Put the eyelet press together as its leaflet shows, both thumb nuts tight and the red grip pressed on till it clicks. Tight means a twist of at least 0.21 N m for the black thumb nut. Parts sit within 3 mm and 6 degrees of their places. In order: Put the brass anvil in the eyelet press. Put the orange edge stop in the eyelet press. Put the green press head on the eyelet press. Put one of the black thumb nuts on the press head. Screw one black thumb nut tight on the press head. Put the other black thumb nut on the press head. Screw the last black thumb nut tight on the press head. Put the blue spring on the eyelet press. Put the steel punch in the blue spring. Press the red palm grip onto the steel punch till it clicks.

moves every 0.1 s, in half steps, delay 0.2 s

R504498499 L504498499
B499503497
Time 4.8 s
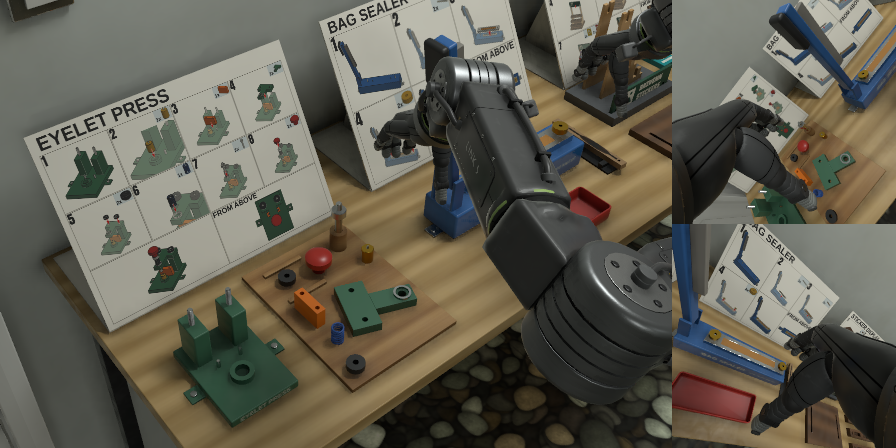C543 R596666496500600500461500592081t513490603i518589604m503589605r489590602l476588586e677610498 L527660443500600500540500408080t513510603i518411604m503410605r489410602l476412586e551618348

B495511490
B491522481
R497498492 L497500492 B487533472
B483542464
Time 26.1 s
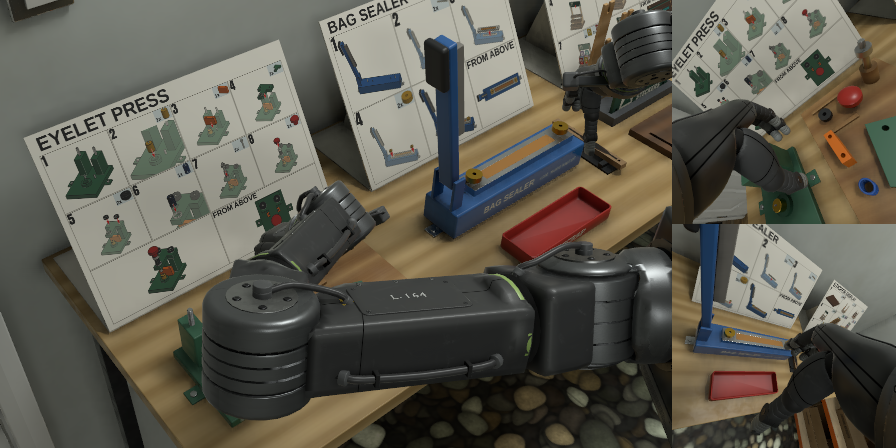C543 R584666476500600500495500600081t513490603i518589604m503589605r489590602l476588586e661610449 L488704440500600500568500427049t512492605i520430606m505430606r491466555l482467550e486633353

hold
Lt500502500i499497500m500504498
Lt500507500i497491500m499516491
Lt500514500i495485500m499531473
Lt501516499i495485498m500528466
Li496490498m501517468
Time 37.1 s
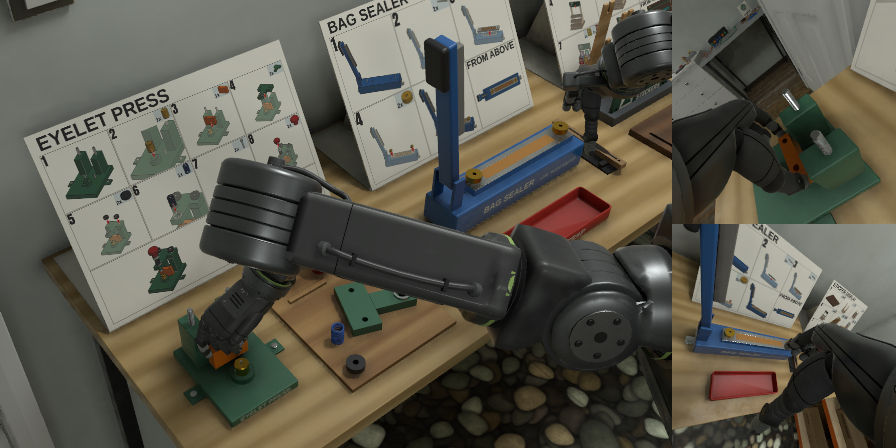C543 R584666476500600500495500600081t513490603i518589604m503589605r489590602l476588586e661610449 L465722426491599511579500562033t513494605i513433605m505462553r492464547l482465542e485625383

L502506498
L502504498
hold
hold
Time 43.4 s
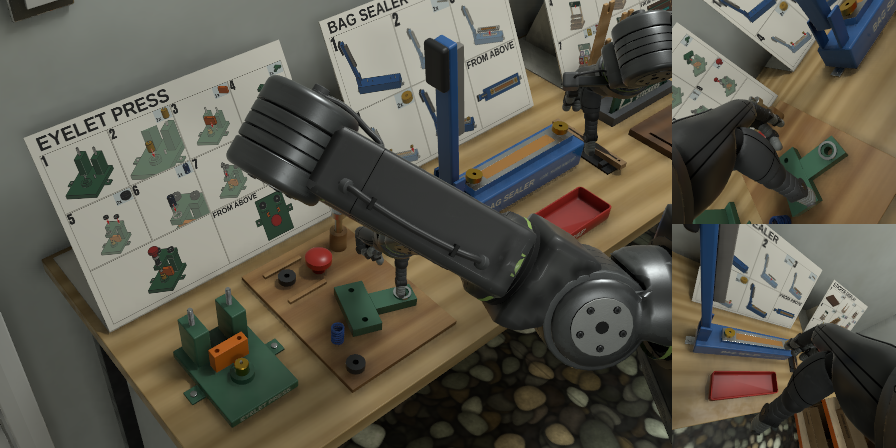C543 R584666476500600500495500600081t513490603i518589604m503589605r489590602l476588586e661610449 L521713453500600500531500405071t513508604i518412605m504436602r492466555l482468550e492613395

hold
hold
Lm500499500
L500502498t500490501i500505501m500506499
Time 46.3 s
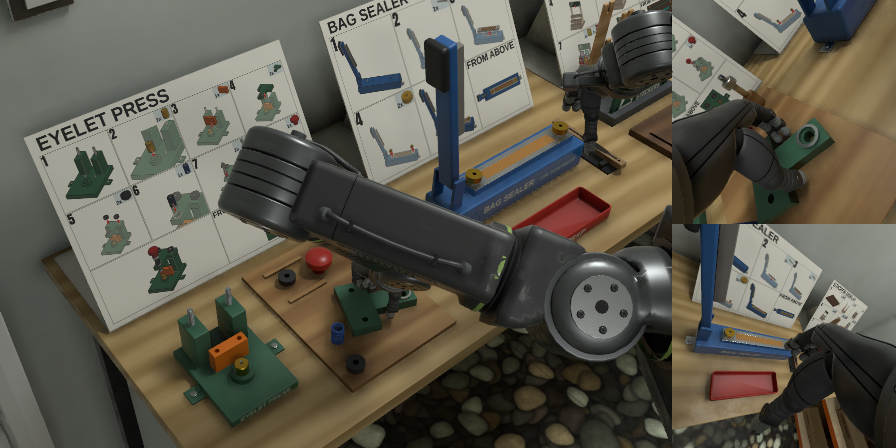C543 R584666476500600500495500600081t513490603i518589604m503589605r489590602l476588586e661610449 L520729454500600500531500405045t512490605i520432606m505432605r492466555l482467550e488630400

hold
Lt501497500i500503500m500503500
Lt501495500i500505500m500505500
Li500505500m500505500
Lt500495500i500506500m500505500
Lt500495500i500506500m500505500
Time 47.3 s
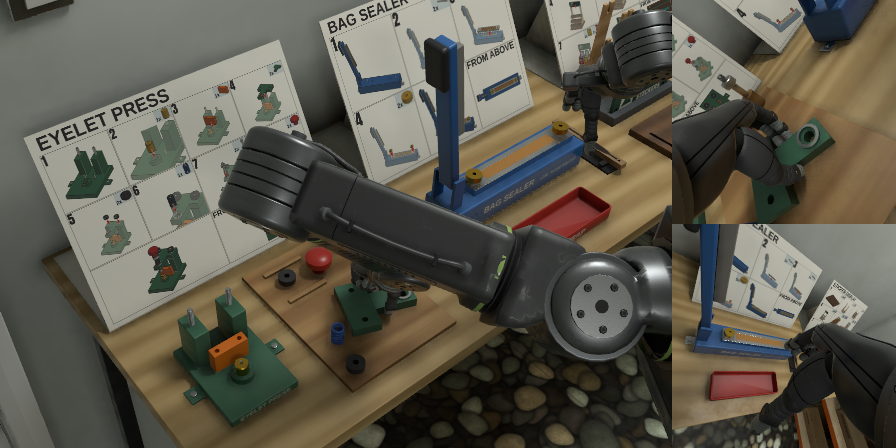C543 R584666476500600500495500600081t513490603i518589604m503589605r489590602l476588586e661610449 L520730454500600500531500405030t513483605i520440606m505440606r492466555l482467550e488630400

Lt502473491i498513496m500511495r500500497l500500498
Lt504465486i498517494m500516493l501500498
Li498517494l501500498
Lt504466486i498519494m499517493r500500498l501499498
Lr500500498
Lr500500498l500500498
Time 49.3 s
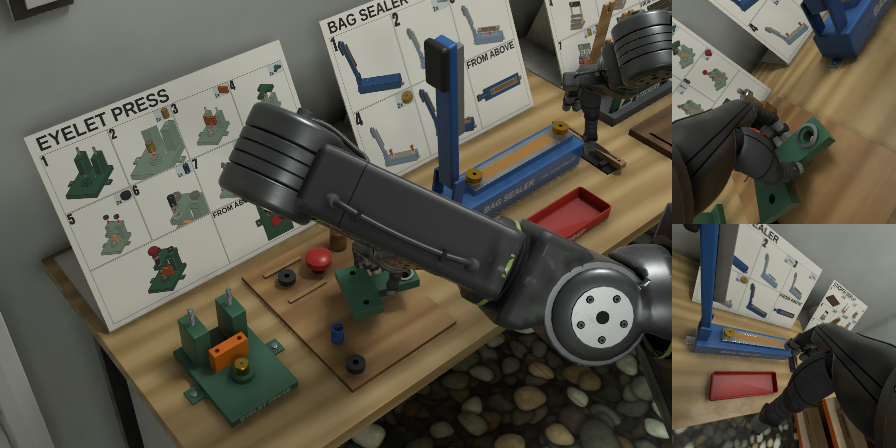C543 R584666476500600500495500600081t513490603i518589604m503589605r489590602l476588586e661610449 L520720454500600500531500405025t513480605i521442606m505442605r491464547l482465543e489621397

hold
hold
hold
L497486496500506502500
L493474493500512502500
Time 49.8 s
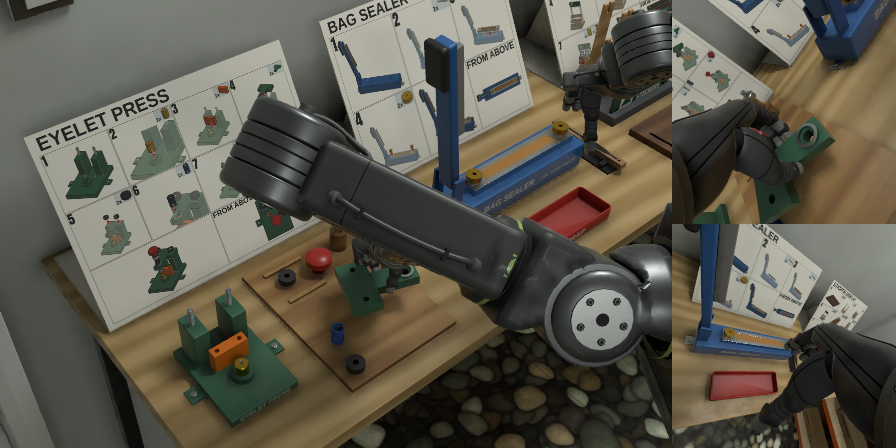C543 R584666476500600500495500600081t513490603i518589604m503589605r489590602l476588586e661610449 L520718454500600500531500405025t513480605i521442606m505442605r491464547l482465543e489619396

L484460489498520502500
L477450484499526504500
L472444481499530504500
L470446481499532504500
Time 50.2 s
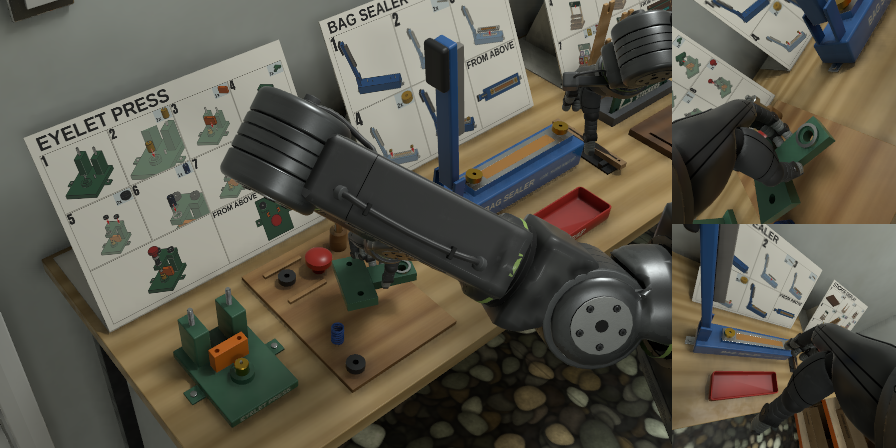C543 R584666476500600500495500600081t513490603i518589604m503589605r489590602l476588586e661610449 L518714453499600500524500403025t513480605i521442606m505442605r491464547l482465543e490615394

L466454480499532504500
L465462478501532504500
L463468476501532504500
L463472476501534504500
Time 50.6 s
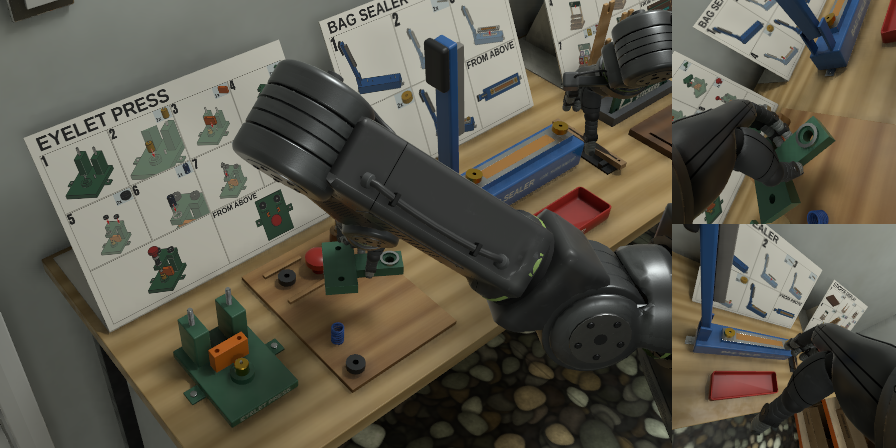C543 R584666476500600500495500600081t513490603i518589604m503589605r489590602l476588586e661610449 L512706450497600500505500400025t513480605i521442606m505442605r491464547l482465543e495604387

L463474474499534504500
L462476472498534502500
L462478470500532502500
L460480469500532502500
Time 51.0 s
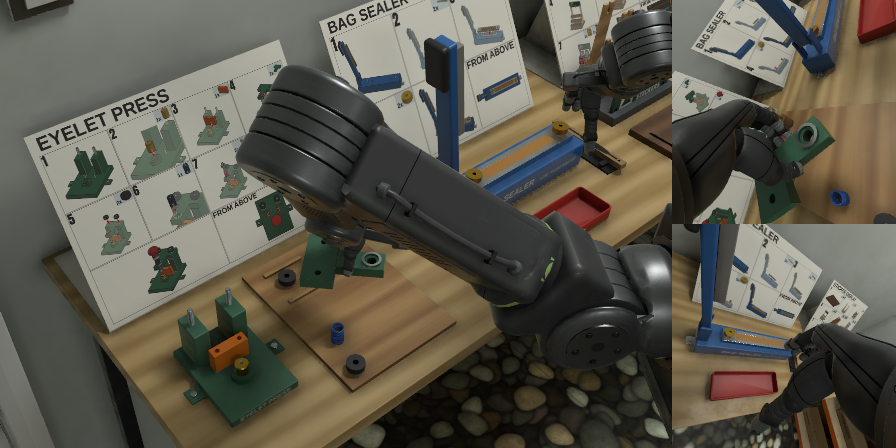C543 R584666476500600500495500600081t513490603i518589604m503589605r489590602l476588586e661610449 L506702447495600501485500401025t513480605i521442606m505442605r491464547l482465543e496600378

L460482469500532502500
L457484467500534502500
L456488469500534502500e492520465
L452490468500534502500
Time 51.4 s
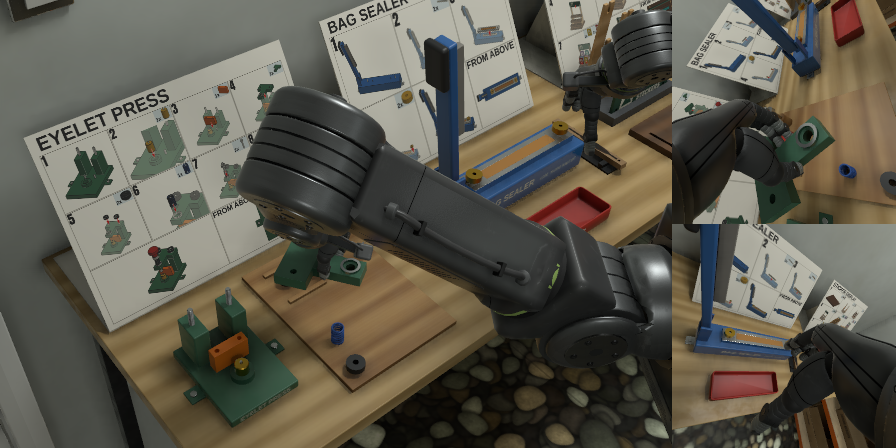C543 R584666476500600500495500600081t513490603i518589604m503589605r489590602l476588586e661610449 L499699442495600502467500406025t513480605i521442606m505442605r491464547l482465543e497600371

L446492469500532502500
L441494468500532502500
L439498468500530502500
L437500467498530502500
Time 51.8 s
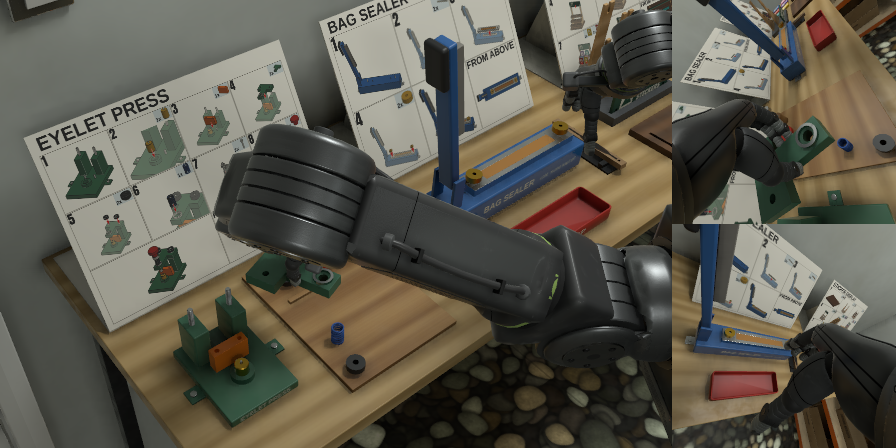C543 R584666476500600500495500600081t513490603i518589604m503589605r489590602l476588586e661610449 L490697437495600504449501414025t513480605i521442606m505442605r491464547l482465543e495603365

L437504469498528500500
L435506469500526500500
L437508469500524500500
L440508470500522502500
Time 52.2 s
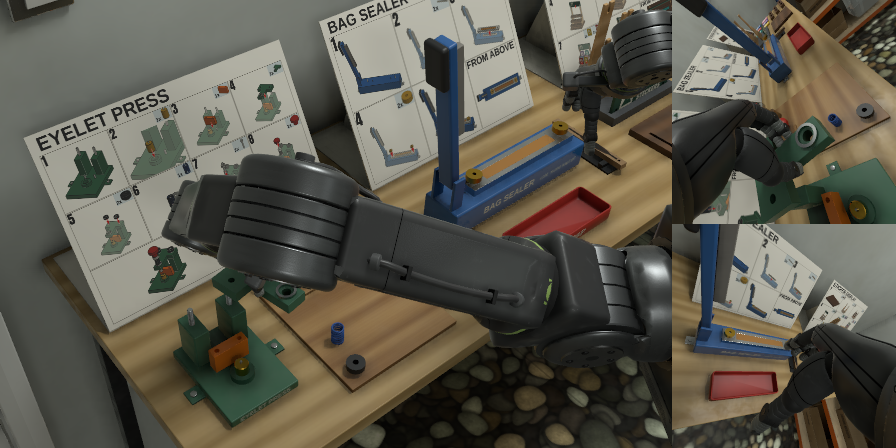C543 R584666476500600500495500600081t513490603i518589604m503589605r489590602l476588586e661610449 L479698432496600504434500424025t513480605i521442606m505442605r491464547l482465543e492608363

L449512475500520502500
L460514481500516502500
L473516487500512502500
L482514491498508502500
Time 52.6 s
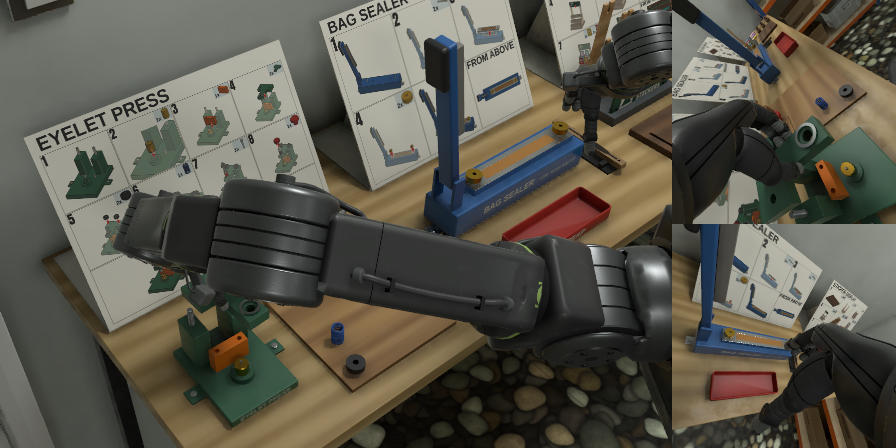C543 R584666476500600500495500600081t513490603i518589604m503589605r489590602l476588586e661610449 L469700427496600505425501434025t513480605i521442606m505442605r491464547l482465543e489614364

hold
L497502496
L502498498
hold
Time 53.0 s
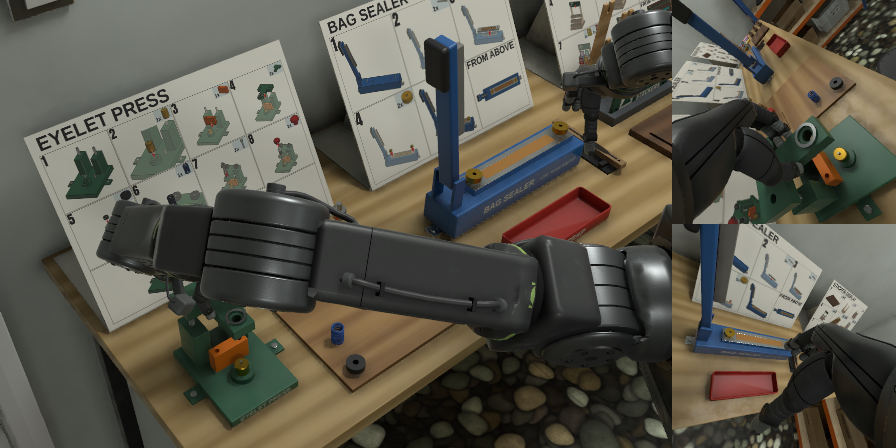C543 R584666476500600500495500600081t513490603i518589604m503589605r489590602l476588586e662610449 L466703426496600505422500437025t513480605i521442606m505442605r491464547l482465543e488618365

hold
L504500497504500501500
L504502499507500503500
L506502499507500505500
L506502499507500505500
Lt505466485i497519493r500499500
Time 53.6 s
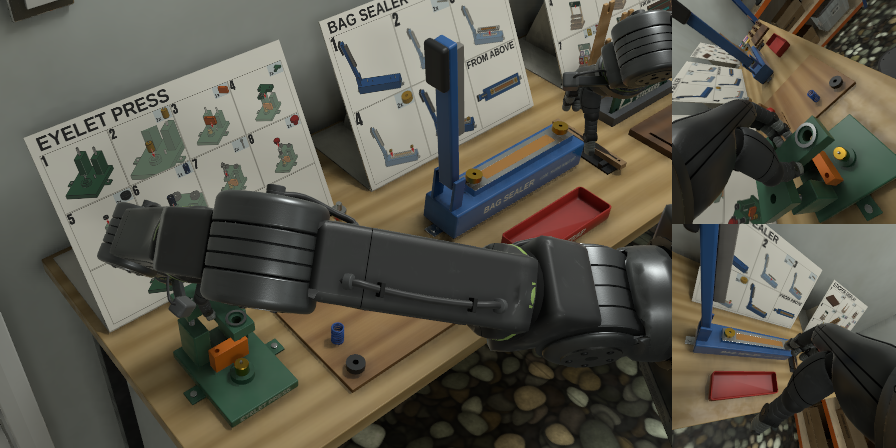C543 R584666476500600500495500600081t513490603i518589604m503589605r489590602l476588586e662610449 L466703426496600506422500437025t513480605i521442606m505442605r491464547l482465543e488618365

hold
hold
L502498498
hold
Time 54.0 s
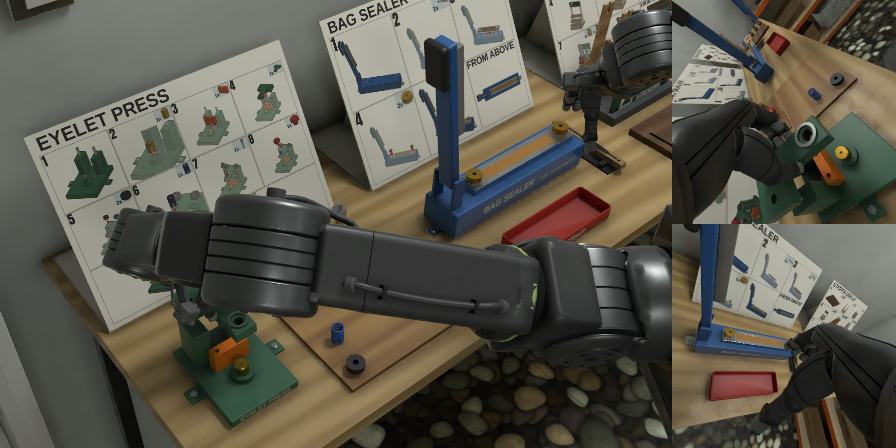C543 R584666476500600500495500600081t513490603i518589604m503589605r489590602l476588586e662610449 L466704427494599509422501437025t514480605i520442605m505442605r491464547l482465543e488618364

L502500498
hold
L504502497
L504502497
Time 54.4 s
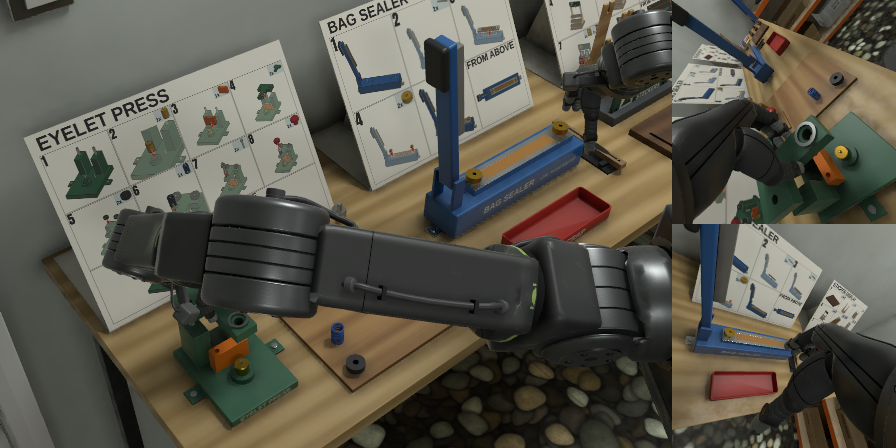C543 R584666476500600500495500600081t513490603i518589604m503589605r489590602l476588586e661610449 L466704427494599509422501437025t514480605i520442605m505442605r491464547l482465543e488618364

L502504498
L502504498
L502504498
Lt503466486
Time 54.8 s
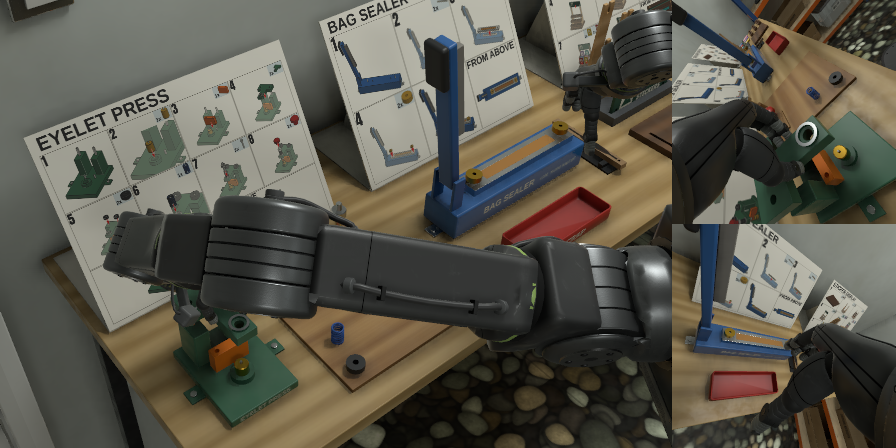C543 R584666476500600500495500600081t513490603i518589604m503589605r489590602l476588586e661610449 L466705426494599509422501437025t514480605i520442605m505442605r491464547l482465543e488618364

hold
hold
hold
hold
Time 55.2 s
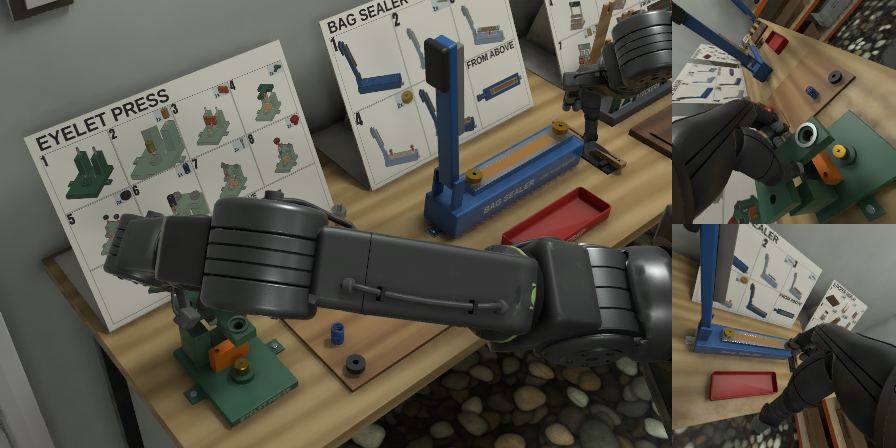C543 R584666476500600500495500600081t513490603i518589604m503589605r489590602l476588586e661610449 L466706426493599509422501437025t513480605i520442605m505442605r491464547l482465543e487619364

L502498498
L502502500
L502506500
L502510500
L502512498
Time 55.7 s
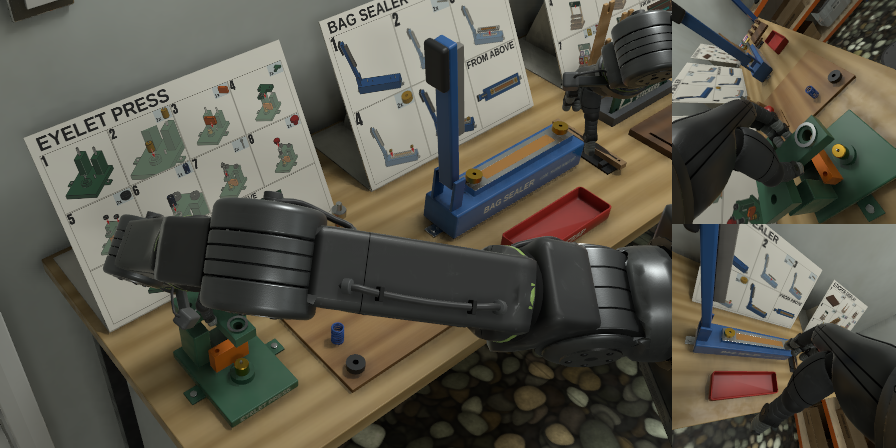C543 R584666476500600500495500600081t513490603i518589604m503589605r489590602l476588586e662610449 L466706426494599509422501437025t513480605i520442605m505442605r491464547l482465543e487619364

L502512498
L502512498
L502510498
L502510498
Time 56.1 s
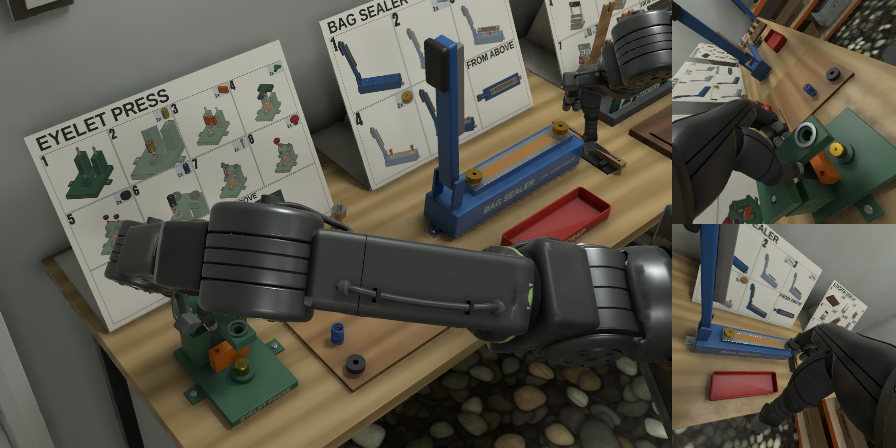C543 R584666476500600500495500600081t513490603i518589604m503589605r489590602l476588586e661610449 L466709427494599509422501437025t514480605i520442605m505442605r491464547l482465543e487621365

L502508498
L504508497
L504506497
L504504497
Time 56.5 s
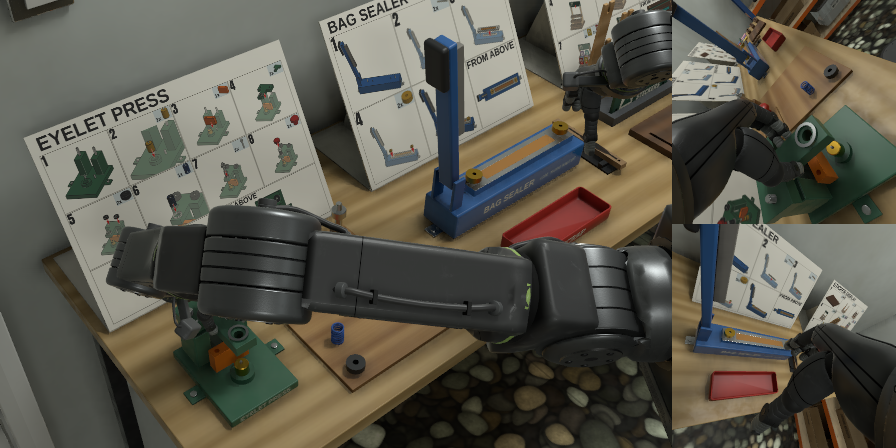C543 R584666476500600500495500600081t513490603i518589604m503589605r489590602l476588586e661610449 L466711426494599509422501437025t514480605i520442605m505442605r491464547l482465543e486622365

hold
hold
L502500500t502474491i498514496m499512495
Lt500491498i499505499m500504499
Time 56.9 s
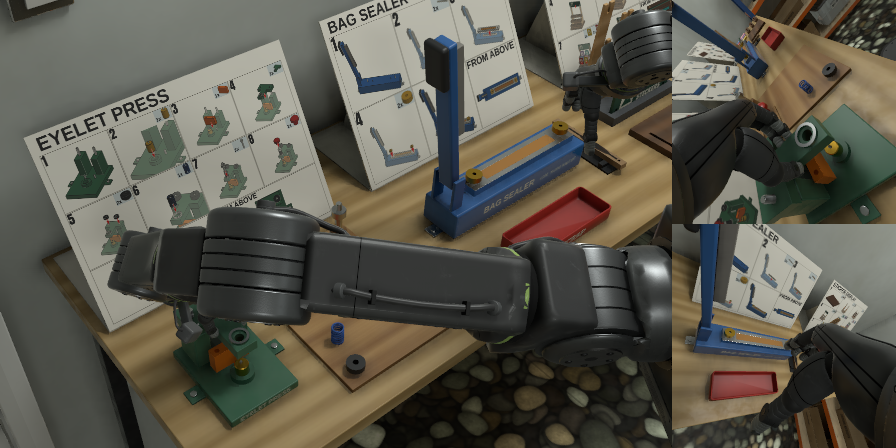C543 R584666476500600500495500600081t513490603i518589604m503589605r489590602l476588586e661610449 L466712426494599509422501437025t513480605i520442605m505442605r491464547l482465543e486623365

Lt500501500i500499500m500499500
L502500498t500501500i500499500
Lt500501500i500498500m500498500
Lt500501500i500498500m500498500
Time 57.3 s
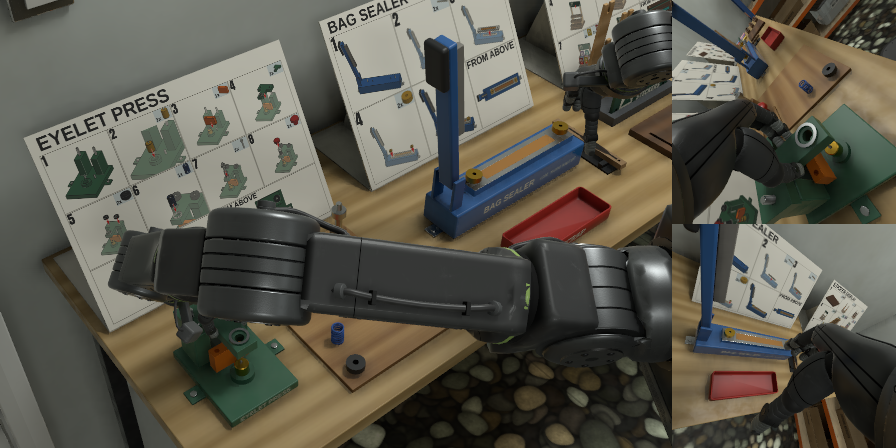C543 R584666476500600500495500600081t513490603i518589604m503589605r489590602l476588586e661610449 L466712427493599509422501437028t513482605i520441606m505441605r491464547l482465543e486623366

Lt500506500i500495500m500494500r500501501l500501501
Lt500507500i500493500m500493500r500500503l500500502
Lt500504500i500495500m500495500r500501504l500501503
Li500498500m500499500l501502505
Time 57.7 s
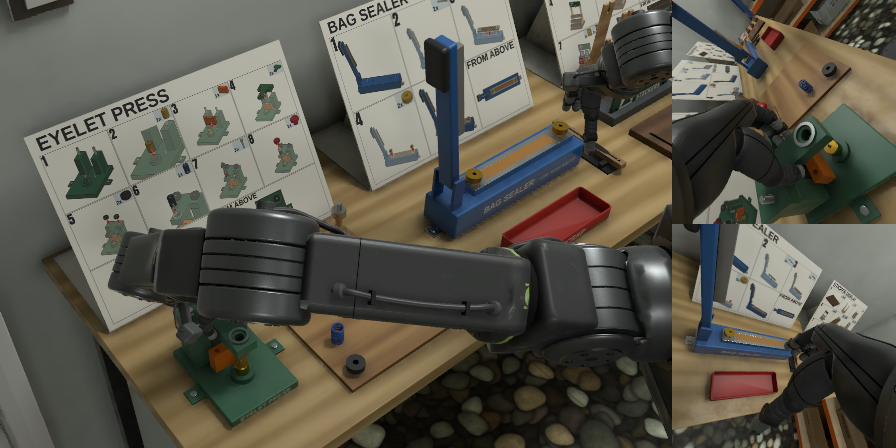C543 R584666476500600500495500600081t513490603i518589604m503589605r489590602l476588586e661610449 L466713426494599509422501437033t513484605i520438606m505438606r491464547l482465543e486623365

L502494500r500502504
L502482500l500500502
L504468499t499499500r500501503l500500502
L506448501500494500500
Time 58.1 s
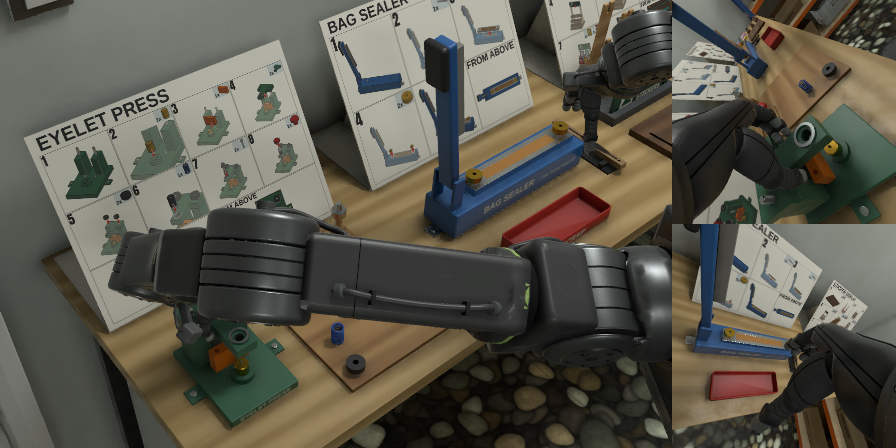C543 R584666476500600500495500600081t513490603i518589604m503589605r489590602l476588586e661610449 L466712426494599509422501437042t513489605i520434606m505434606r491465552l482467548e486623365

L509436506498486498500r500500502
L513440516498474498500
L519456525495464497500
L520472531497458496500
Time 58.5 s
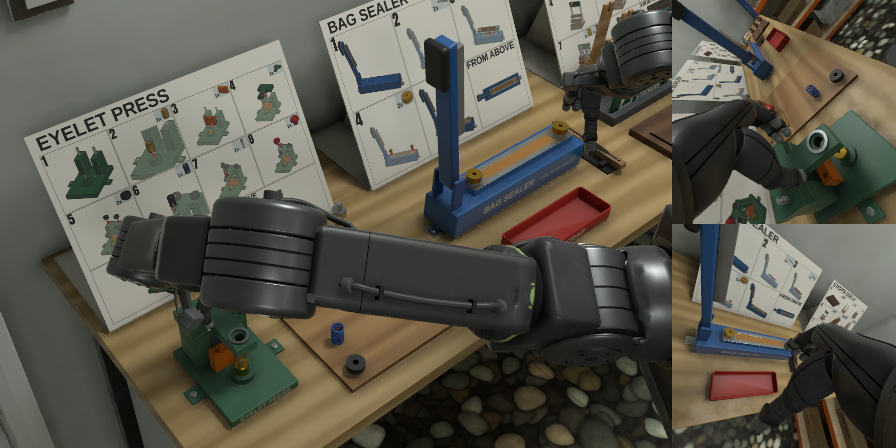C543 R584666476500600500495500600081t513490603i518589604m503589605r489590602l476588586e661610449 L466705427493599509424500435041t512488605i520434606m505434606r491466555l482467550e488618364

L522482533497454494500
L520486533497454494500
L522490533497454494500
L521494535499454496500
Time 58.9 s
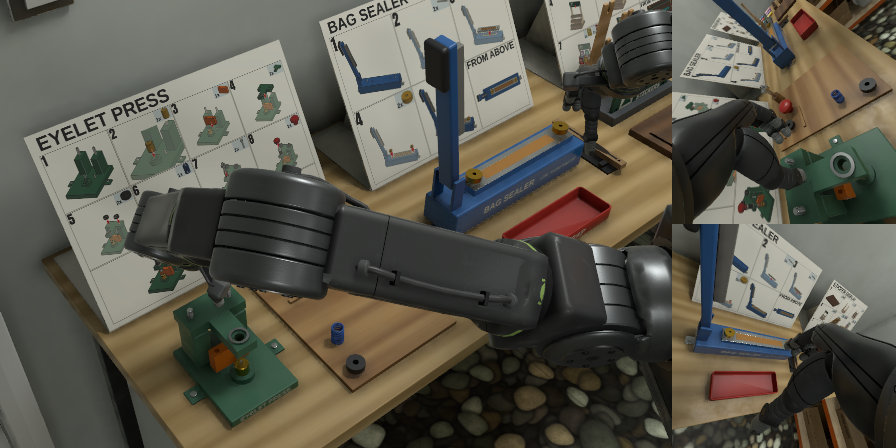C543 R584666476500600500495500600081t513490603i518589604m503589605r489590602l476588586e661610449 L469699432494600505441500419041t512488605i520434606m505434606r491466555l482467550e490612364

L521498537500454498500
L521502537500454498500
L521506537499454496500
L519508539499454496500
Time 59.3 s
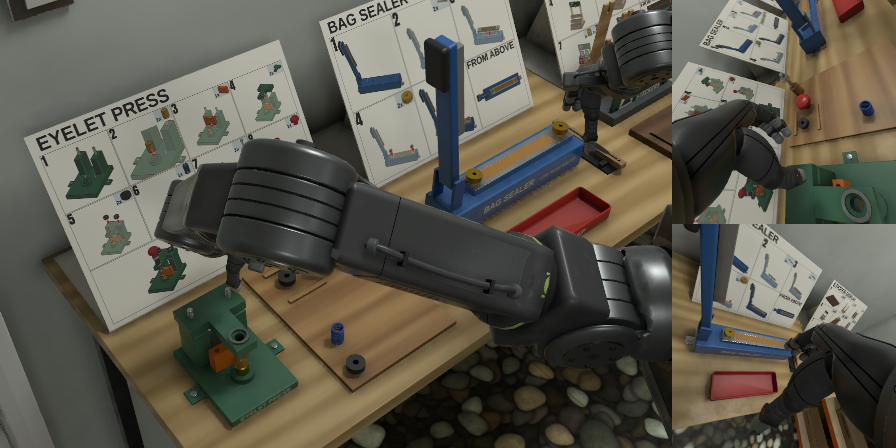C543 R584666476500600500495500600081t513490603i518589604m503589605r489590602l476588586e661610449 L472699438495600501465500406041t512488605i520434606m505434606r491466555l482467550e492607367

L518510541502454498500
L518514543502454498500
L520518543502454498500
L518520543502452498500
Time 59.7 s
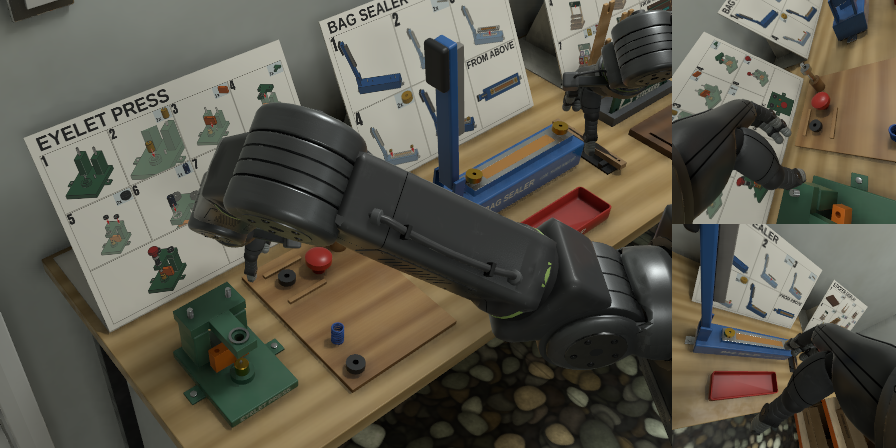C543 R584666476500600500495500600081t513490603i518589604m503589605r489590602l476588586e661610449 L475700445497600499491499400041t512488605i520434606m505434606r491466555l482467550e494604374

L518522541502452498500
L517524540502454500500
L519528537502454500500
L519530535502454500500e511510571
